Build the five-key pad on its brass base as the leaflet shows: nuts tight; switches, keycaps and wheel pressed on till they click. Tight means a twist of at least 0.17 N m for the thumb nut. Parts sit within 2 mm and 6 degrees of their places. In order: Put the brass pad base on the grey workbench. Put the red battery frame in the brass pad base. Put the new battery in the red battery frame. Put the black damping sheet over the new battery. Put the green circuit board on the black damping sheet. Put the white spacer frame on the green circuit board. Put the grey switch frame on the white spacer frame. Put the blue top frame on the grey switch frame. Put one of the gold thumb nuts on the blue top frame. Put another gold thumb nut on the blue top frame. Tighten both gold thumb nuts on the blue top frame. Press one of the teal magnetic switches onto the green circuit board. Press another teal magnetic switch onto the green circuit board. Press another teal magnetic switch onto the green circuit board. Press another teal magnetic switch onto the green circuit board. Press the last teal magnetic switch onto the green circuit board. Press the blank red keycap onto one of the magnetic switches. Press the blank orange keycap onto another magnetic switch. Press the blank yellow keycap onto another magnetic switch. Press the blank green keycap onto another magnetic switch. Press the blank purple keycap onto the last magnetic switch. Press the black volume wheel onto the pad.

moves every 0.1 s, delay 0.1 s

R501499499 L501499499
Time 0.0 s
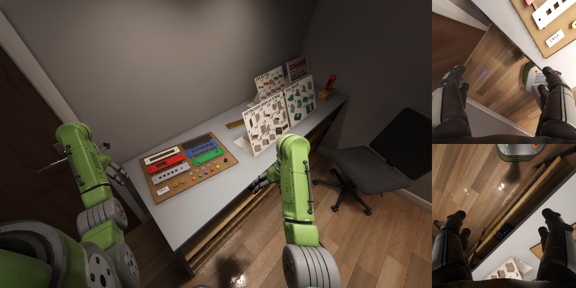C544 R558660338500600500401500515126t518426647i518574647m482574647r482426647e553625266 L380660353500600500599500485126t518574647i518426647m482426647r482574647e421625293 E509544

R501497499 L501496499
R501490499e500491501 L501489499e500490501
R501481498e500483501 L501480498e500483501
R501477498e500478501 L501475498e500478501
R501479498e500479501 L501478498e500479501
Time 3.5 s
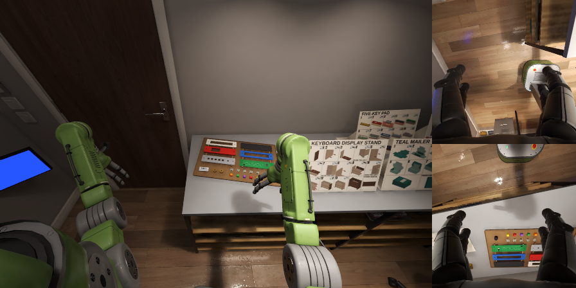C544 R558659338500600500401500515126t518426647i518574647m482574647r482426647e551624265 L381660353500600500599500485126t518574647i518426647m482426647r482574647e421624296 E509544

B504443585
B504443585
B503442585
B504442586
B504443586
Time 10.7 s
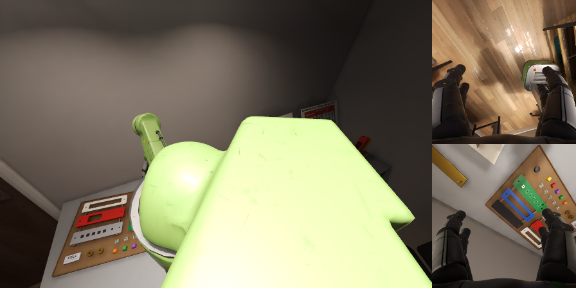C540 R438649377496600507450504413126t518426647i518574647m482574647r482426647e473617309 L382662100500600500508500600126t518574647i518426647m482426647r482574647e439627145 E415540

R548494541502506500500e512491521
R548494541502507500500e512493525
R548493540502507500500e513493526
R549493539502506500500e515492526
R550493538503507499500e516492527
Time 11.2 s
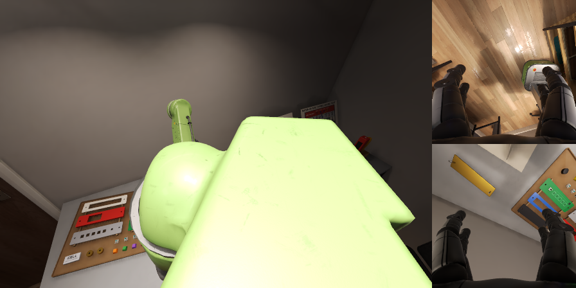C540 R464646399497600509440505420126t518426647i518574647m482574647r482426647e480612322 L382662100500600500508500600126t518574647i518426647m482426647r482574647e439627144 E415540

R551492536503508499500e518490526
R552491534503508500500
R553491532503508500500
R555491530503508500500
R556491526503508500500
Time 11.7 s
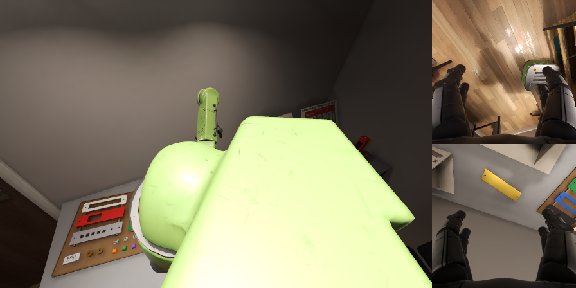C540 R492642418498599512429508430126t518426647i518574647m482574647r482426647e491605337 L382661100500600500508500600126t518574647i518426647m482426647r482574647e439627144 E415540

R554491520503509500500
R550491514502509500500
R539492508502507499500
R528494503502505499500
R514496500
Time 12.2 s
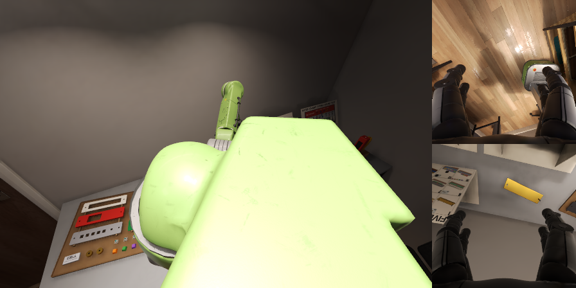C540 R517638427501599515420509441126t518426647i518574647m482574647r482426647e503599345 L382661100500600500508500600126t518574647i518426647m482426647r482574647e438627144 E415540

hold
hold
hold
R501500499 L501500499
R501504499e500505500 L501505499e500503500
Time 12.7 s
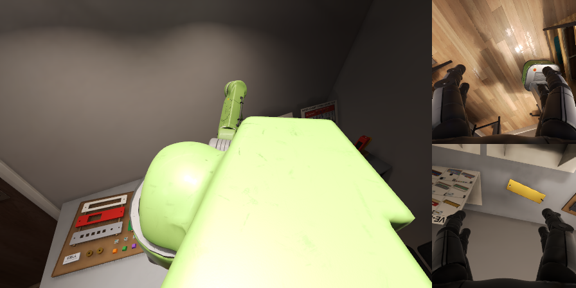C540 R519637427501599516419510442126t518426647i518574647m482574647r482426647e505598346 L382661100500600500508500600126t518574647i518426647m482426647r482574647e439627144 E415540

R501511499e500510499 L501511499e500510500
R501515499e500514500 L501515499e500514500
R501511499e501513500 L501511499e500512500
Re500505500 L501505499e500505500
Re500501500 Le500501500
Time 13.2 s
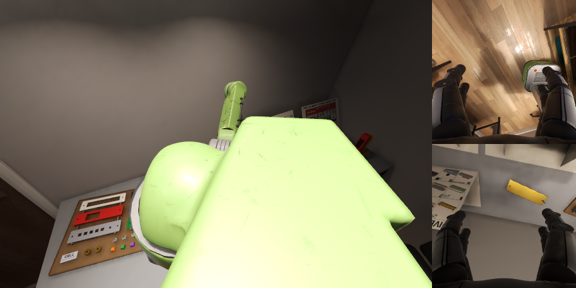C540 R519638427501599516419510442126t518426647i518574647m482574647r482426647e505599345 L382662100500600500508500600126t518574647i518426647m482426647r482574647e439627144 E415540

hold
hold
hold
R497511498499493500500t500504500i500496500m500496500r500504500
R493525496498484500500t500509500i500491500m500491500r500509500
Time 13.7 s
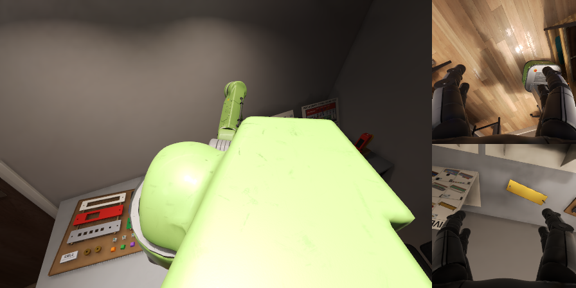C540 R519638427501599516420510441126t518426647i518574647m482574647r482426647e505599346 L382662100500600500508500600126t518574647i518426647m482426647r482574647e439627144 E415540

R489539495497476500500t500512500i500488500m500488500r500512500
R486547494496470500500t500510500i500489500m500489500r500511500
R484552493496467499500t500507500i500489500m500489500r500511500
R484554493497466498500t500506500i500489500m500489500r500511500
R484555493497465498500t500505500i500489500m500489500r500511500
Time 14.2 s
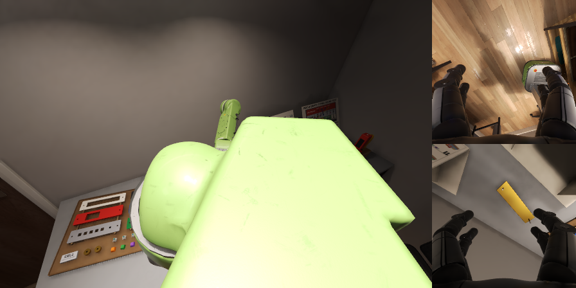C540 R512662424496600507460505408100t518441647i518557647m482557647r482443647e502607344 L382662100500600500508500600126t518574647i518426647m482426647r482574647e439627144 E415540

R483555492497465497500t500506500i500489500m500489500r500511500
R485550493498469497500t500507500i500496500m500496500r500504500
R488545494498474497500t500508500i500496500m500496500r500504500
R492534496499482498500t500509500i500497500m500497500r500503500
R496523498500491499500t500503500i500489499m500489499r500511499
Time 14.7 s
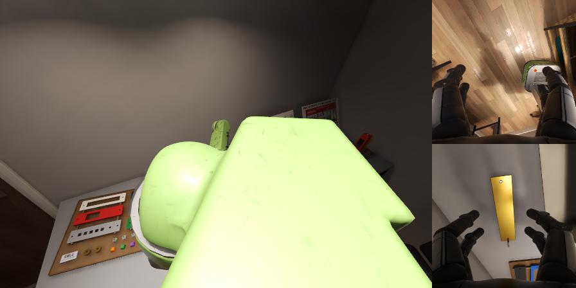C540 R504690421499600499517499401079t518451647i518547647m482547647r482453647e498615345 L382662100500600500508500600126t518574647i518426647m482426647r482574647e439627144 E415540

R499511499501497500500t500498500i500499500m500499500r500501500
Rt500502500i500501500m500501500r500499500
Ri500504500m500504500r500496500
hold
hold
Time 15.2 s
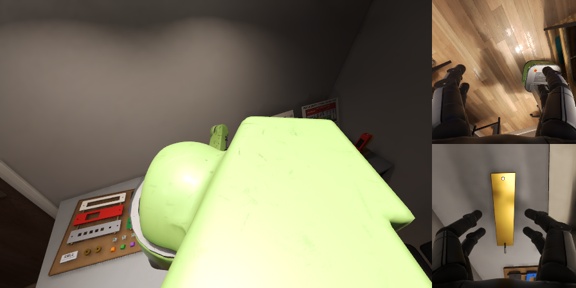C540 R503694421500600500521500402072t518456647i518544647m482544647r482456647e497617345 L382662100500600500508500600126t518574647i518426647m482426647r482574647e439627144 E415540

R501499500
R497506499
R491517497
R487523496
R488522496
R491521497
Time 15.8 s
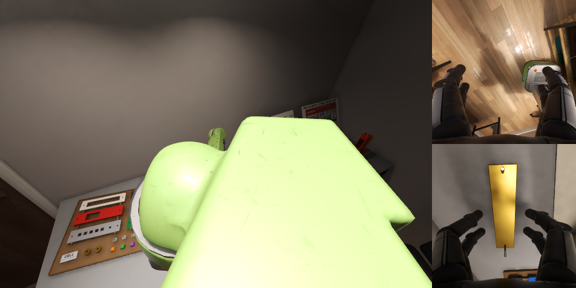C540 R499700420500600500521500402072t518456647i518544647m482544647r482456647e495619345 L382662100500600500508500600126t518574647i518426647m482426647r482574647e439627144 E415540

R497521498
R500519499
R502515500
R501509500
R501503499
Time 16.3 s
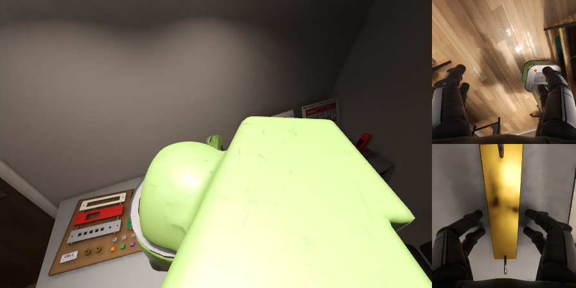C540 R497711419500600500521500402072t518456647i518544647m482544647r482456647e494619348 L382662100500600500508500600126t518574647i518426647m482426647r482574647e439627144 E415540

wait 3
Ri500499500
hold
hold
R502499499
hold
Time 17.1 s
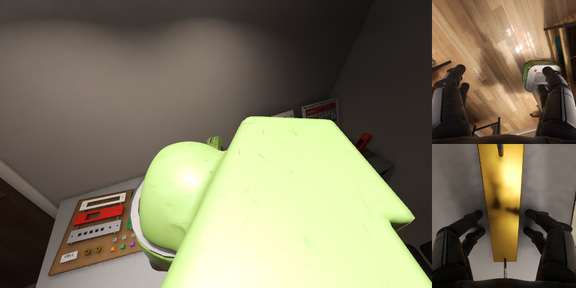C540 R497712419500600500521500402072t518456647i518544646m482544647r482456647e494619348 L382662100500600500508500600126t518574647i518426647m482426647r482574647e439627144 E415540

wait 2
Rt500504500i500495500m500495500r500505500
hold
Rt500505500i500495500m500495500r500505500
Rt500505500i500495500m500495500r500505500
Rt500505500i500495500m500495500r500505500
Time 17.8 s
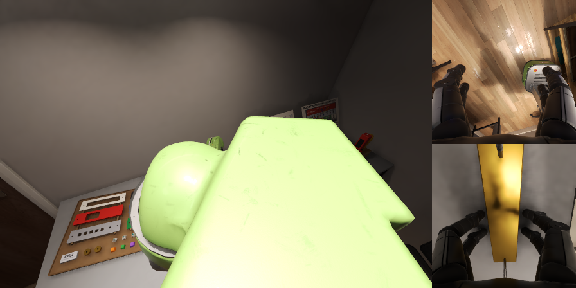C540 R497712419500600500521500402062t518461647i518539647m482540647r482460647e494619348 L382662100500600500508500600126t518574647i518426647m482426647r482574647e439627144 E415540

Rt500505500i500495500m500495500r500505500
Rt500505500i500495500m500495500r500505500
Rt500501499i500495500m500495500r500505500
Ri500499500m500499500r500501500
Rt500511497i500485497m500485497r500515497
Rt500523494i500471491m500471491r500530491
Rt500531490i500460484m500460484r500541484
hold
